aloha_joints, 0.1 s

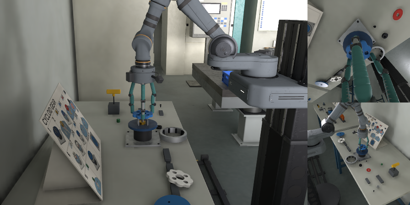R joints -2 13 34 124 -6 25 -18, 520 -59 125, 0 0 -100, 0 -100 0, 84. Torso joints 830. Base. Camera 559 1097 532, -7 -95 -30, -100 7 2
[-0.027, 0.234, 0.601, 2.164, -0.106, 0.436, -0.318, 0.66, 0.830, 0.000, 0.000, 0.000]

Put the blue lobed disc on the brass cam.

[-0.027, 0.235, 0.609, 2.163, -0.104, 0.430, -0.317, 0.61, 0.830, 0.000, 0.000, 0.000]
